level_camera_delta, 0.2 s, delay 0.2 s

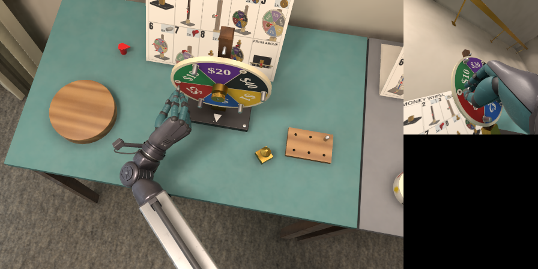R -68 913 410, 18 5 98, 70 -71 -9, 4, tips 15 38 122, 24 56 122, 6 56 123, -8 29 65, -17 31 57. Base. Camera 1131, 0 95 32, 100 0 0

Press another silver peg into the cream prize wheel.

R499499503501499500496t500508497i499497499m500496498r500500499l501500500 B500500500
